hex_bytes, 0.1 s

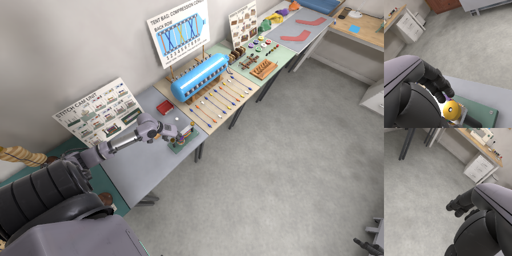R 509 587 -156, 0 100 0, 71 0 71, 96, tips 15 -12 123, 26 105 124, 5 106 125, -16 106 122, -40 102 103. L -117 786 338, -1 100 -1, -99 -1 -10, 41, tips 15 -19 124, 23 -75 125, 5 -75 125, -11 -40 66, -27 -38 59. Base. Head 45 62. Camera 916, 0 88 47, 100 0 0

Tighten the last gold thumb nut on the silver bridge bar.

8008008008008008000008008008008008008008008008008008008008008008008078017FE806807605925800800800800800800800800800800800800800800800800800800800800
